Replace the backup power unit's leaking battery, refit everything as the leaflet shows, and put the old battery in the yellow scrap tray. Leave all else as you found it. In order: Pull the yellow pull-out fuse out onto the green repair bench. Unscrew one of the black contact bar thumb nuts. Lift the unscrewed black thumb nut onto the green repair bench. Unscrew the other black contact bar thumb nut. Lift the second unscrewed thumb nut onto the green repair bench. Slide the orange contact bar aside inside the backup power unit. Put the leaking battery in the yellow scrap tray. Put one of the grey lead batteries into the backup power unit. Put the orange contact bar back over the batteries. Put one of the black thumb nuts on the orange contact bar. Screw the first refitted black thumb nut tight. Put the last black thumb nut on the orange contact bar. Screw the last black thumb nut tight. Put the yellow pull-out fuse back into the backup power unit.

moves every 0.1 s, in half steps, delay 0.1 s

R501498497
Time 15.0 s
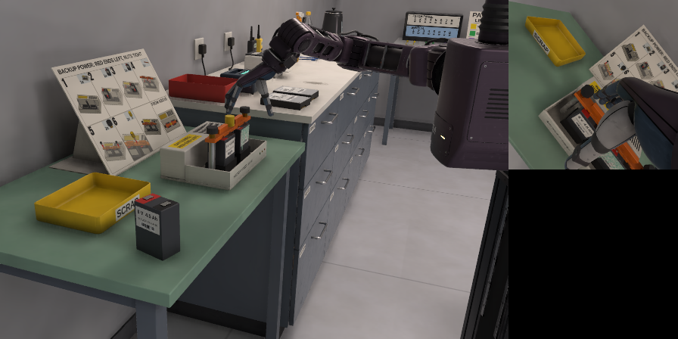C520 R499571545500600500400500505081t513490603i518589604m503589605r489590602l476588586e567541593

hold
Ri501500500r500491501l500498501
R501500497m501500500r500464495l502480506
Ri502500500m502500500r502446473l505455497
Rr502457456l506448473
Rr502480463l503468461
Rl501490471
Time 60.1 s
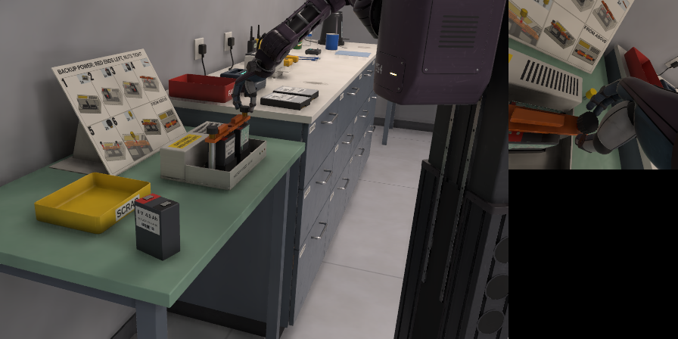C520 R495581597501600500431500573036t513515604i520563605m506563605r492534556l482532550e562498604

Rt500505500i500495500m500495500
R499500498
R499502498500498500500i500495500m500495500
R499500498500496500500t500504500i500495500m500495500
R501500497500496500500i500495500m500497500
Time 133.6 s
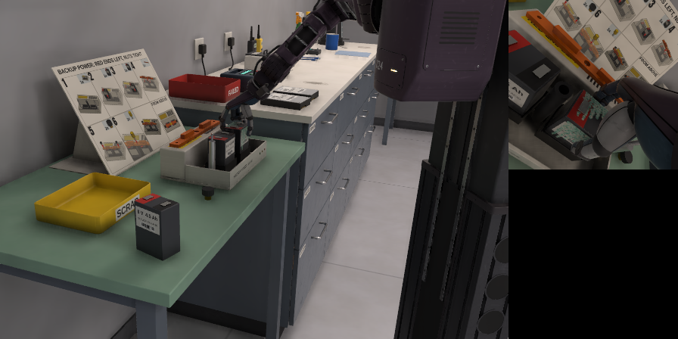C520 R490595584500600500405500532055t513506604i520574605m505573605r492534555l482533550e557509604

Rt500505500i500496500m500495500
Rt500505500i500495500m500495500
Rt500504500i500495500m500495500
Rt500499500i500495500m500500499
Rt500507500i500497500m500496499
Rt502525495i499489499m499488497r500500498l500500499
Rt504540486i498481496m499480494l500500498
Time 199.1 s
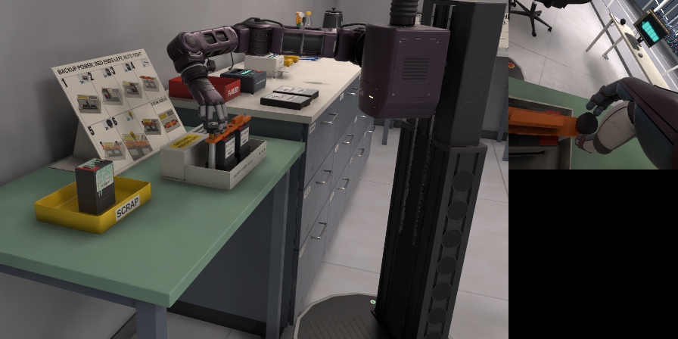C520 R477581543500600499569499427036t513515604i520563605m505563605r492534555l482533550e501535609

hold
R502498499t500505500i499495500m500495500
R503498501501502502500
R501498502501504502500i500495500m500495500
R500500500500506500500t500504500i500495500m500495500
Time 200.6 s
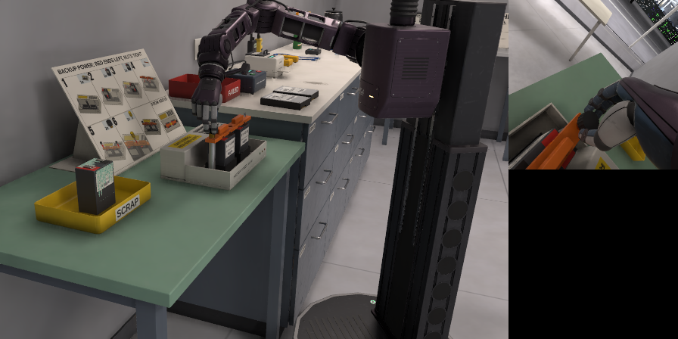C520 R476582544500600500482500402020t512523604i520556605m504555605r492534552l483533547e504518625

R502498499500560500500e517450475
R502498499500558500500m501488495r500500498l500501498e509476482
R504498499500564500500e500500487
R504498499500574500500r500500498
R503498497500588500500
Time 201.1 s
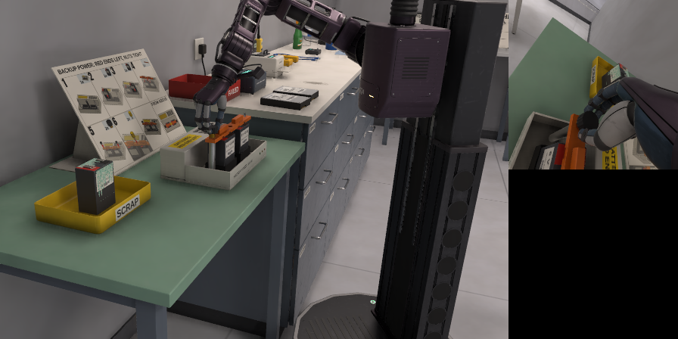C520 R476582544500600501432500427020t512523604i521555606m505555605r492534549l482534544e507508620

R501498497500602500500e497512442
R501498497500608500500e494524434
R503498497500610500500r500501499l500501499e508506413
R503500497502608499500e528480393
R503498497502602499500e530492403
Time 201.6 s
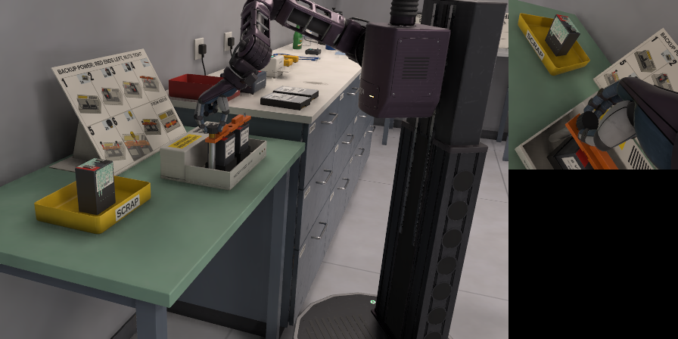C520 R477582544500600500400500507020t512522604i521555605m505555605r492534548l482534543e508509604

R504498499500584500500e528500422
R502498499500564500500t505527490r499501499e529496437
R502498499502536499500e522494459
hold
hold
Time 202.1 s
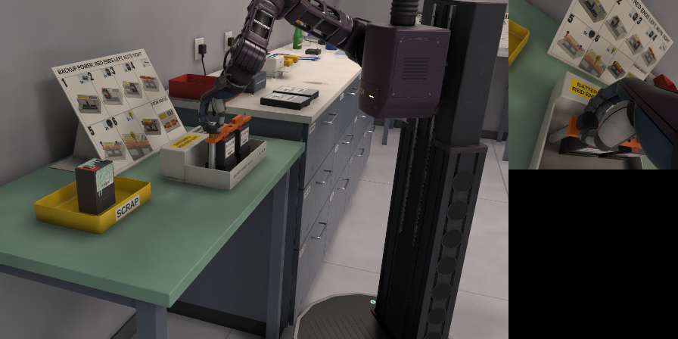C520 R477582544500600500426500567020t512522604i521555605m505555605r491535547l482535543e514507585

hold
R501498497500496500500t503514496i498493498m500494498
R503498497500488500500t499500500i500499500m500499500e493500511
R504498499500462500500t500498500i500502500m500502500e480504541
R501498497500432500500t500496500i500504500m500504500e476498564
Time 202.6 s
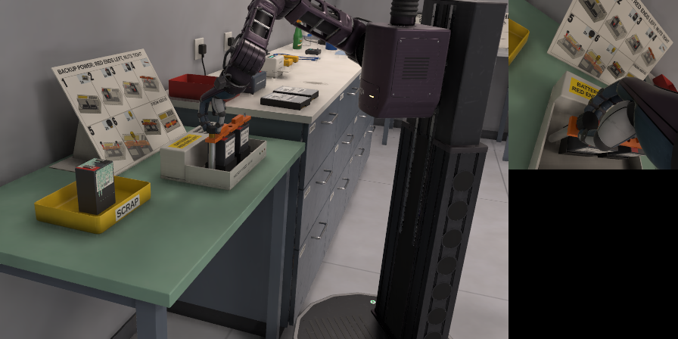C520 R477582544500600501424500565022t512522604i520556606m505555606r491536547l482535543e514507586

R501498497497406499500t500493499i500507499m500508499r500500501l500500501e481486579
R504498499499390498500t500494500r501497503l500498504e472504601
R504500501500380500500t500497500i500504500m501504500r500499505l500499503e464532623
R500500500498380501500i499501500r500499503l501498503
R500500500497388499500r500500502l501499503
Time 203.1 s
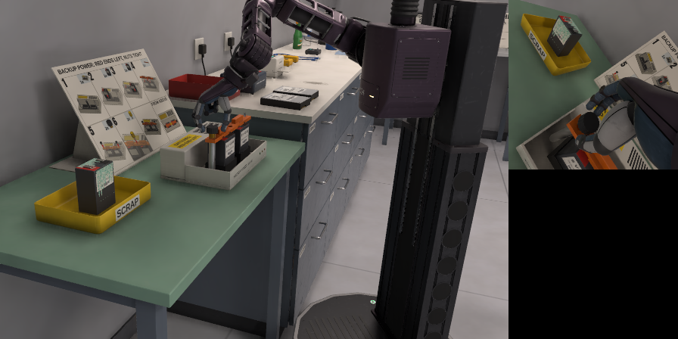C520 R477581544500600501401500485037t512514604i521563605m505563605r492534550l482533545e507509609

R502500499499396498500t501501500r500500502
R504500499500410500500e495518546
R501500497498424501500r500500502l500500501
R499500498497430499500r500500502l500500501
R500500500499428498500l500500501
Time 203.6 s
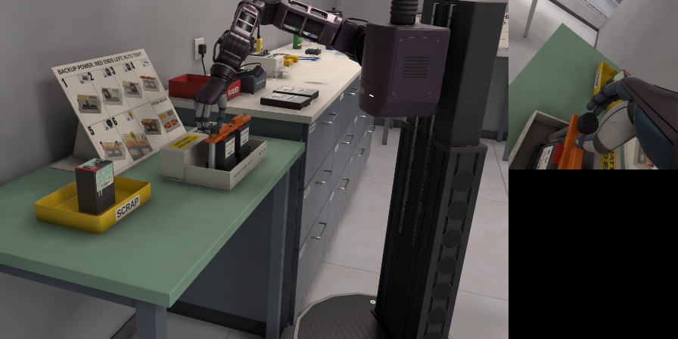C520 R477581544500600501449501414036t513515604i520563605m506564605r492534553l482532548e505515625

R500500500500420500500r500500502
R502500499500408500500r500500501
R504500499500398500500
R504500499498394501500l500500501e495540430
R504500499498408501500e498516420
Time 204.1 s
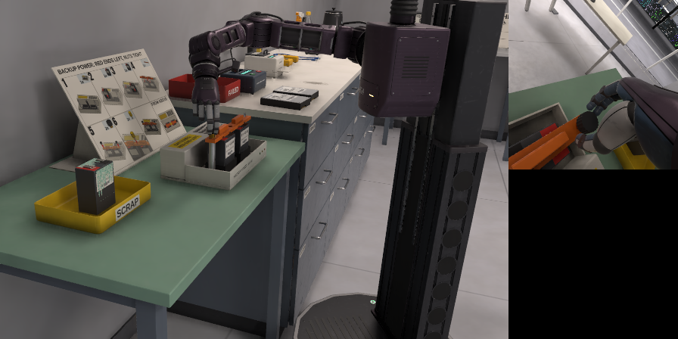C520 R476581544500600501524501403036t513515604i520563605m506563605r492534555l482532549e501533623

R504498499501430502500e502498427
R504498499501460502500e503492453
Re502496482
hold
hold
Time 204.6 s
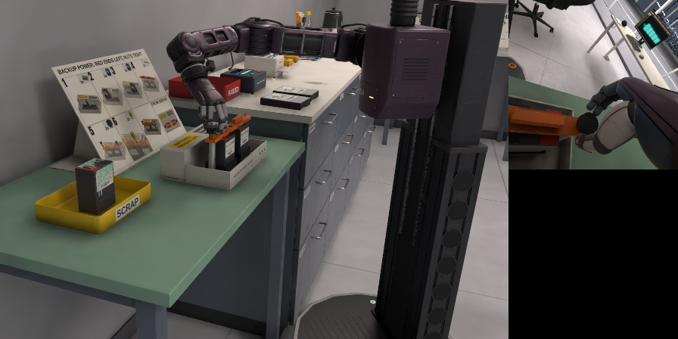C520 R477581543500600499569499428036t513515604i520563605m506564605r492534555l482532550e501535609

Rt500505500i500496500m500495500
hold
R502500499500502500500i500496500m500495500
R502500499500504500500t500504500i500496500m500495500
R503500497500508500500i500496500m500495500
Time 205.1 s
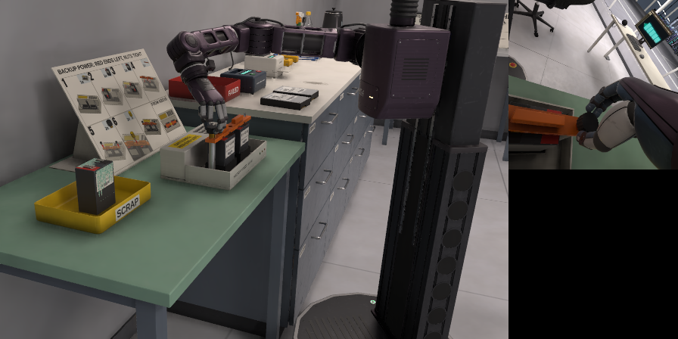C520 R477581544500600499569500427027t513519604i520560605m506559605r492534555l482532550e501535609

R503498497501514502500t500501500i500496500m500497500
R504498499501536502500t500499500i500496500m500500499
R502500499500562500500t500501500i500500501m500498499
R502500499500584500500t501512497i499497499m499494498r500500499l500501499e505462568
R502498499500598500500t502523493i499492497m499488496r500500497l501500498e510438560
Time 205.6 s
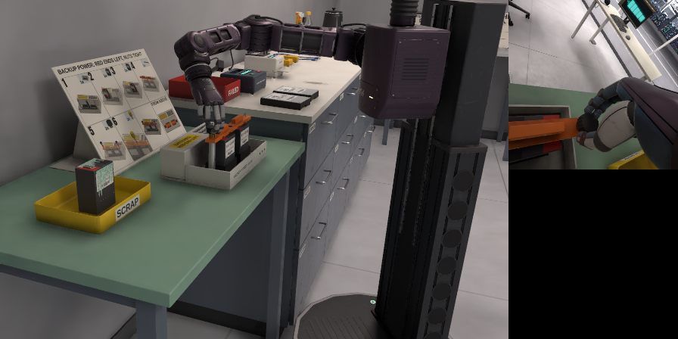C520 R477582543499600500547500412025t512519605i520556606m506557605r492534555l482532550e501533617

R502498499500596500500t503528490i498486495m499485494e516420539
R504496499498588501500l501500498e522406507
R504496499498578501500m499485493r500500498l500500498e528406484
R503496501498568501500r500500498e526424472
R503496501500560500500r500500498l500500498e518450473
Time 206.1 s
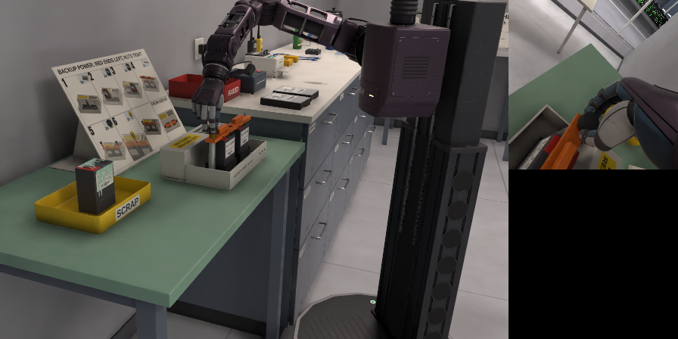C520 R476582544500600500468500405020t511522604i520555605m505555605r492534552l483533548e506513623

R502496499502556499500e508478480
R502496499501560502500r500500498l500501498e498504488
R502498499501568502500e497506480
R502498499501584502500
R502498499501600502500r500501498l500501498e495512444
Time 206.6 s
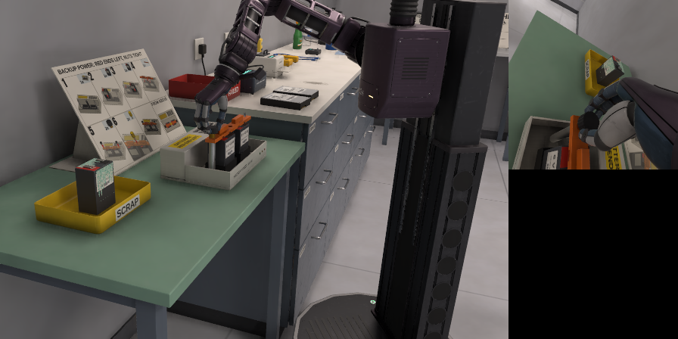C520 R476582544501600500423500437020t512523604i519555605m504555605r492534549l482533545e508507618

R502498499501608502500e494522434
R503498501502610499500e508506413
R503498501502608499500e531480394
R503498501503602501500r500501499l500501500e530492403
R504498501503584501500e525502421
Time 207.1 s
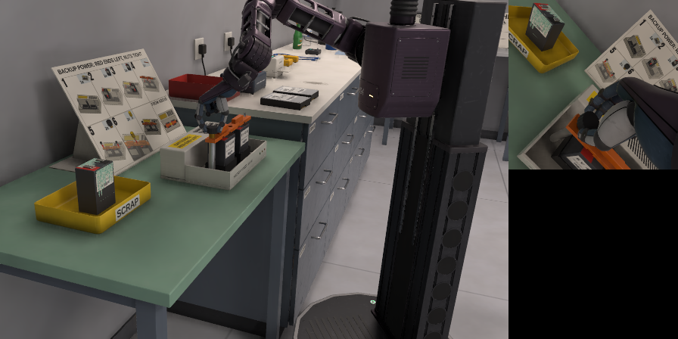C520 R477582544501600499403501526020t513522604i520555605m504555605r492534548l482534543e509508599

R503498501502562499500e526496436
R504496501501534502500e522494459
R504496501501512502500e509498484
R503498501500502500500
Rt501526490i498486495r499501500
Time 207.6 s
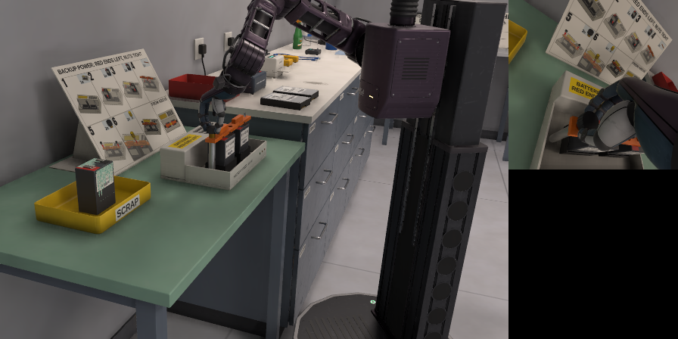C520 R477582544500600500427500568020t513522604i520555605m504555605r492535547l482535543e515507585

Rt500520494i499489497m501489496
R502498499500496500500t500507498i500496499m501496499r500501500
R502498499500486500500t500499500i500501500m500501500r501499500e494500513
R504498499500460500500t500497500i499503500m499503500e480504541
R502498499500432500500t500495500i499505500m499505500e476498564
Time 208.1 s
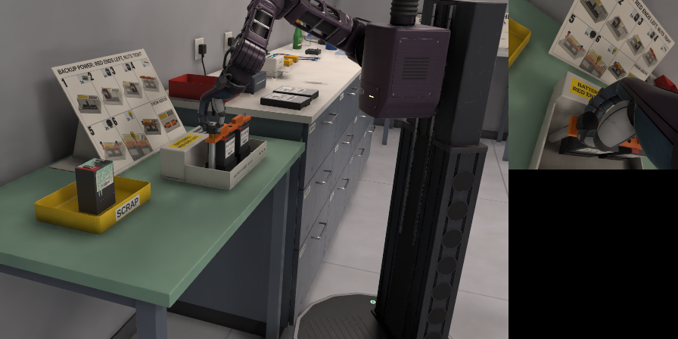C520 R477582544500600500422500563023t513521604i520557605m504556605r492536547l482535543e514507586

R502498499500406500500t499493500i500507500m500507500r500499501l500499503e478486577
R504500499500388500500t500496500i500505500m501506500r499499505e470506602
R504500499500380500500t500498500m501503500l500499503e464534621
R500500500497380499500m501501500e474536615
R500498500498386501500i500499500r500500502l501498503e489524591
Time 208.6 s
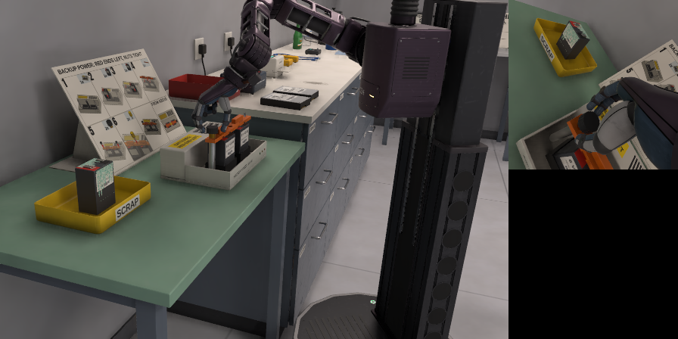C520 R477582544501600501403501475036t513515604i519564605m504563605r491534551l482534546e507509609

R502498499498396501500r500500502e496518567
R504498499498410501500
R501498497498424501500r500500502l500500501
R499500498500430500500l500500501
R500502500500430500500r500500502
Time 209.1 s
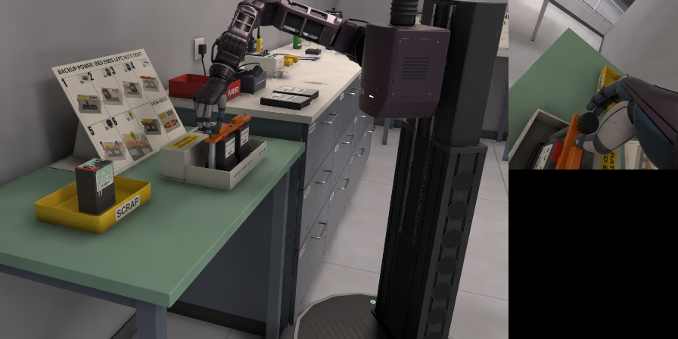C520 R477582544499600501455500411036t513515604i520563605m505563605r492534554l482532549e505515625

R500500500500420500500r500500501
R500500500500410500500
R501500497500400500500
R503500497500394500500e493540426
R505500496500408500500e496516417
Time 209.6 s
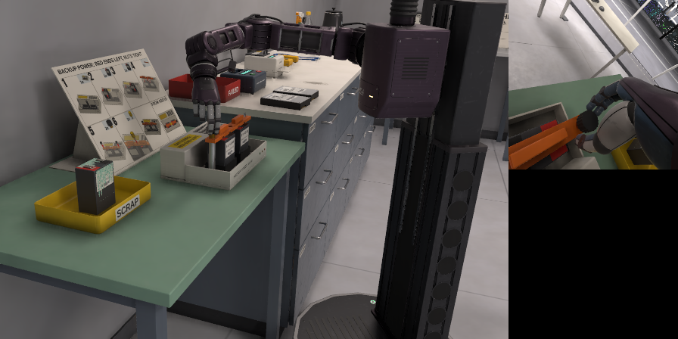C520 R476582544500600500532500405036t513515604i520563605m505563605r492534555l482532550e501534623

R505500496500428500500e503498425
R504500499501460502500e503492453
R502500499501486502500
R503498501
hold
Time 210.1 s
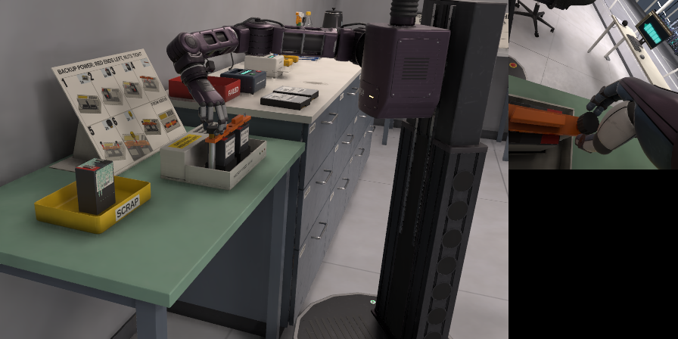C520 R477582543500600499569499428036t513515604i520563605m505563605r492534555l482532550e501535609

hold
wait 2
Rt500505500i500495500m500495500
R502498499500502500500
R502498499500504500500i500494500m500495500
R501498497501504502500t500504500i500494500m501495500
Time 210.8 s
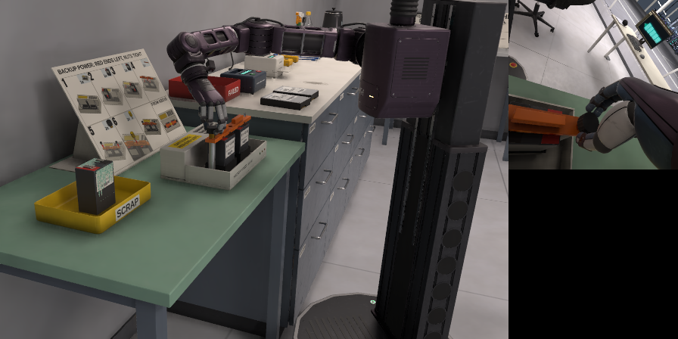C520 R477582544500600499569500427029t513518604i520559606m505560605r492534555l482532550e501535609

R501500497501506502500t500504500i500494500m501495500
R501500497500514500500t500501500i500499500m500495500
R502500499500536500500t500505499i500496499m500498499
R502500499500562500500t501516496i499491497m499493497r500500498l500501499e500478561
R502498499500584500500t503526491i498486495m499489494l501500498e505460570
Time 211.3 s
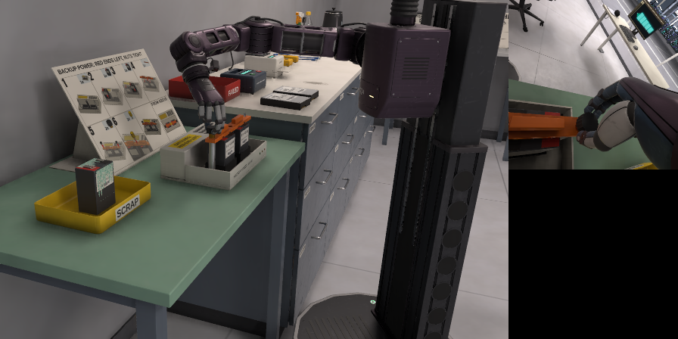C520 R477582543500600500558500418024t513519605i520555606m505556606r492534555l482532550e501534613

R502498499500598500500t504528490i498486495m499487494r500500497e511442562
R501496497500596500500i497485495m500486495l501500498e516426539
R501496497498590501500t504527490m500487495r500500498l501500498e522406507
R502498499498578501500r500500498e526404483
R502498499498568501500t503528489i498485495r500500498l500500498e526422472
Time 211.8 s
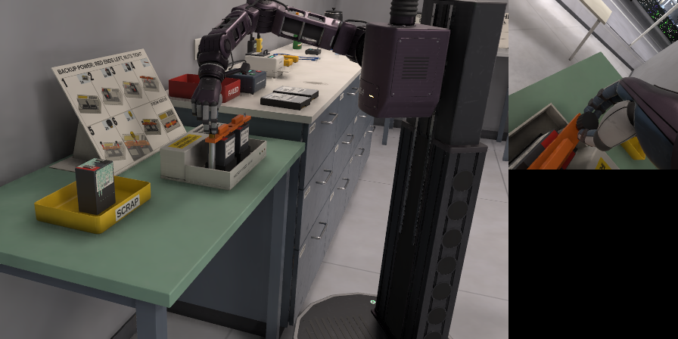C520 R476582544500600501481501402021t513521604i520554605m505554605r492534552l483533547e504518624

R504498499500560500500e520450472
R504498499500558500500r500500498l500500498e509478482
R504498499500562500500e498502488
R504498499500568500500e495506480
R504500499500584500500r500501498l500501499e499504460
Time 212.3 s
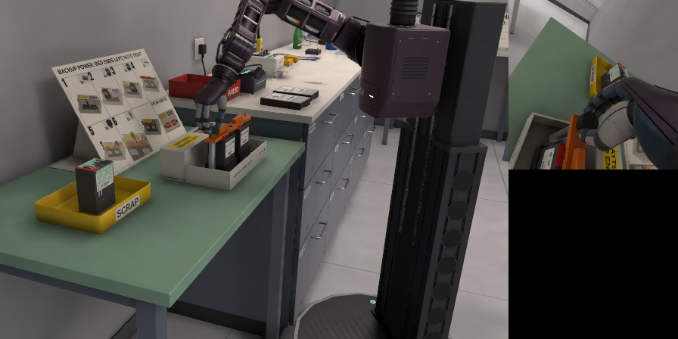C520 R476582544500600500431500428020t512522604i520555606m505555605r492533549l482533544e508507619

R503500497500600500500e494520447
R503500497500608500500e496524434
R504500499502612499500e509504410
R504500499502608499500e526488398
R503500497502602499500e527496406
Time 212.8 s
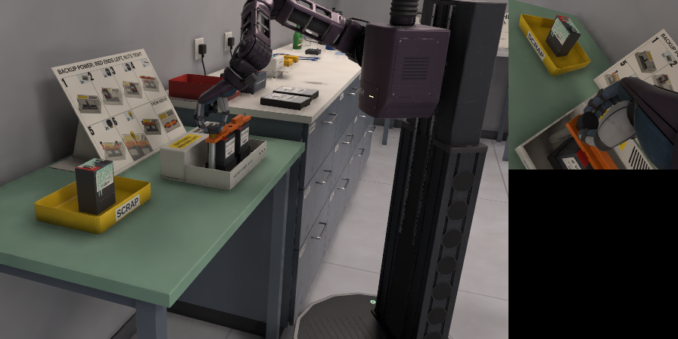C520 R476582544500600500400500507020t512522604i520554606m505555605r492534548l482534543e508509604

R504500499500584500500e527500421
R504500499500566500500e531494430
R506500498502538499500e523494456
Rt505524491i497486495m500488495r500501499l500501499
R504500499499502498500t505525490i497484494m500487494
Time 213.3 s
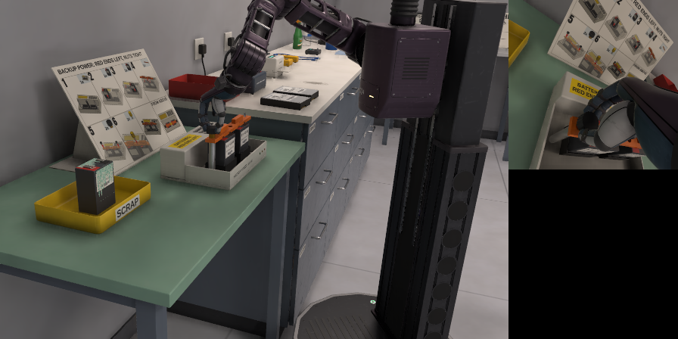C520 R477582544500600500426499567020t512522604i521554606m505555605r492534548l482534543e515507585

Rt505524492i497485495m500488495
Rt503515496i499490497m500492497
R503500497500496500500t501505499i500497499m500497499
R505500496500488500500t499499500i500501500m500501500
R503502497500462500500t499497500i499503500m500503500e480506539
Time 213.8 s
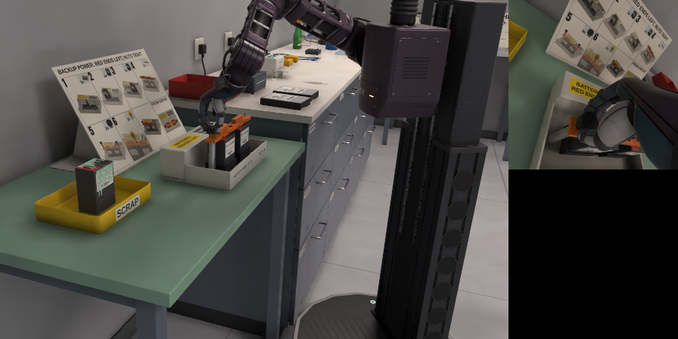C520 R477582544500600500426500567022t513521604i521555606m506555605r492535547l482535542e515507585

R501502497500432500500t499495500i499504500m500505500e472504565
R501500497499406498500t500493500i499508500m500507500r500498502l500499501e479490579
R504498499499388498500t500496500i500506499r500499505l500498504e472504601
R504498501500378500500i500503499m500503500e464532623
R501500502498380501500r500500503l501499505e472536615
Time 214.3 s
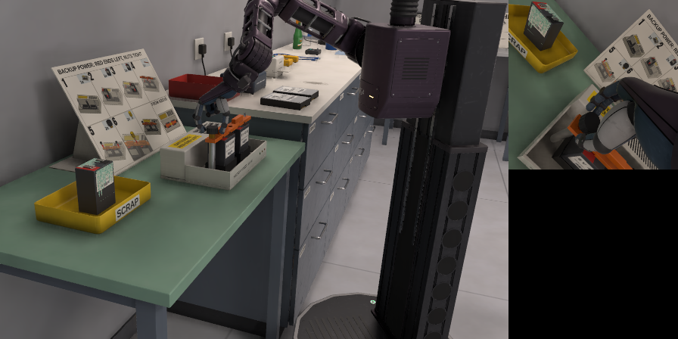C520 R477582544501600501400501507036t513515604i520563606m506563606r492534549l482534544e509507602

R499500503500386500500m500499500r499501503e486526594
R502498499500396500500t500501500r500501503l500500503e494518568
R501498497498410501500e497520547
R499498498497424499500r500500502
R499498498497430499500r500499501
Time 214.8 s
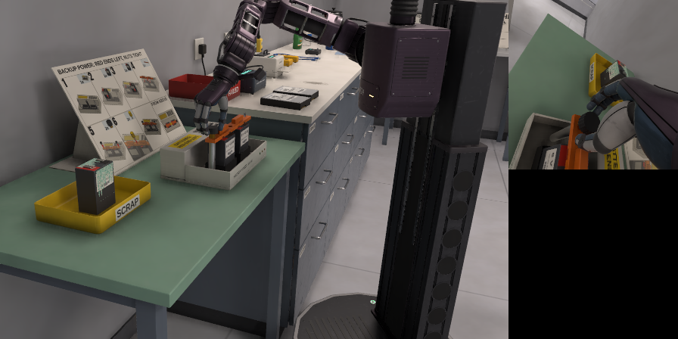C520 R477582544499600501438501421036t513515604i520563605m506563606r492535554l482533549e505514623

R498498501500430500500
R500500500500420500500
R502500499500408500500
R502502499500400500500e488562453
R502500499500394500500e493538426
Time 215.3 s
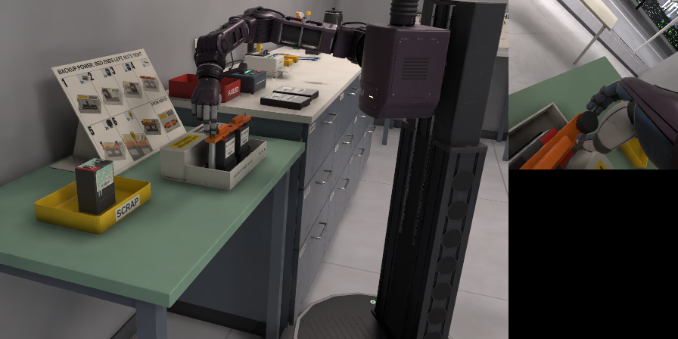C520 R476582544500600501504501400035t513516604i520564605m506563606r492534555l482533550e502530626

R503500497498406501500e496520417
R505498496498428501500e502502425
R504500499501460502500e503492453
hold
R502498499
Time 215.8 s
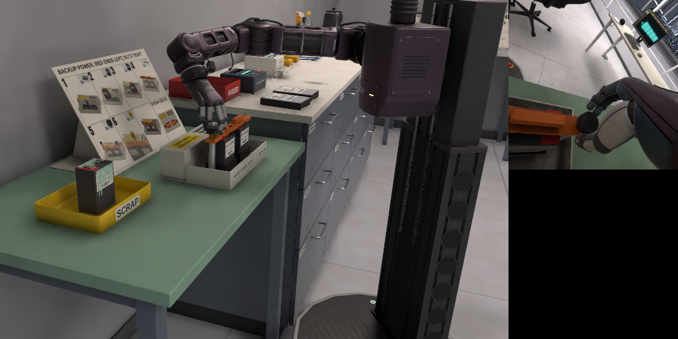C520 R476582543500600499569499427035t513516604i520564605m506563606r492534555l482533550e501535609

hold
Rt500505500i500496500m500494500
hold
R502498499500502500500i500496500m500494499
R502498499500504500500t500504500i500496500m500494499
